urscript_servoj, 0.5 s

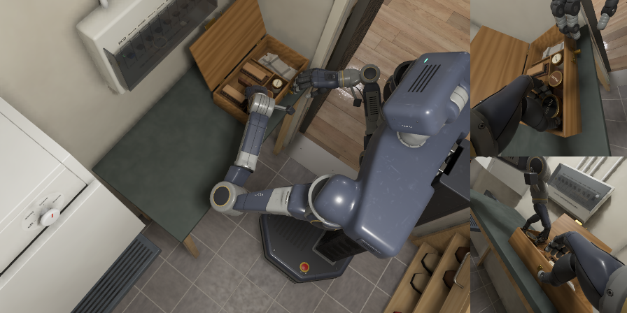R joints 50 -18 -5 127 68 -89 -69, 362 -191 965, 46 33 -83, 67 48 56, 46, tips 15 16 125, 21 77 125, 4 78 125, -12 78 121, -27 80 109. L joints 20 57 -79 94 45 -66 7, 470 -57 929, 11 7 -99, -50 87 0, 50, tips 16 -11 124, 21 -76 126, 4 -76 126, -12 -69 122, -28 -71 109. Torso joints 611. Base. Camera 156 540 2120, 20 -31 -93, -79 -61 3
servoj([0.8680, -0.3070, -0.0806, 2.2244, 1.1844, -1.5496, -1.1972]) # right
rq_move(133) # right
set_thumb([0.015, 0.016, 0.125]) # right
set_index([0.021, 0.077, 0.125]) # right
set_middle([0.004, 0.078, 0.125]) # right
set_ring([-0.012, 0.078, 0.121]) # right
set_little([-0.027, 0.080, 0.109]) # right
servoj([0.3432, 1.0009, -1.3844, 1.6461, 0.7941, -1.1436, 0.1264]) # left
rq_move(123) # left
set_thumb([0.016, -0.011, 0.124]) # left
set_index([0.021, -0.076, 0.126]) # left
set_middle([0.004, -0.076, 0.126]) # left
set_ring([-0.012, -0.069, 0.122]) # left
set_little([-0.028, -0.071, 0.109]) # left
set_torso([0.611])
set_base([0.000, 0.000, 0.0000])

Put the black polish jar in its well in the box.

set_thumb([0.015, 0.017, 0.125]) # right
servoj([0.3482, 0.9766, -1.4041, 1.6377, 0.7637, -1.1221, 0.1233]) # left
rq_move(161) # left
set_thumb([0.015, -0.032, 0.121]) # left
set_index([0.020, -0.063, 0.123]) # left
set_middle([0.004, -0.068, 0.124]) # left
